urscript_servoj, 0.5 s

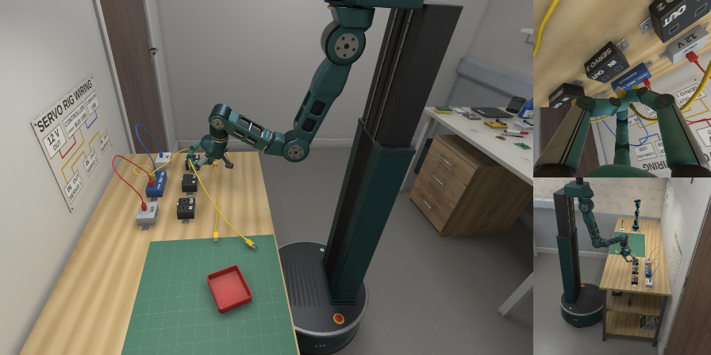R joints 2 10 108 -20 -110 -30, 532 -52 110, 68 -3 -73, 66 46 59, 5, tips 0 3 142, 13 7 151, -13 7 151. Torso joints 686. Base. Camera 324 857 701, -6 -82 -57, -100 3 6
servoj([0.0362, 0.1743, 1.8818, -0.3422, -1.9210, -0.5193])
rq_move(247)
set_thumb([0.000, 0.003, 0.142])
set_index([0.013, 0.007, 0.151])
set_middle([-0.013, 0.007, 0.151])
set_torso([0.686])
set_base([0.000, 0.000, 0.0000])

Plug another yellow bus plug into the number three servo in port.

servoj([0.1332, 0.2277, 1.7451, -0.0417, -1.9046, -0.2977])
rq_move(207)
set_thumb([0.000, 0.013, 0.135])
set_index([-0.024, -0.014, 0.118])
set_middle([0.025, -0.012, 0.117])
set_base([0.000, 0.000, 0.0003])
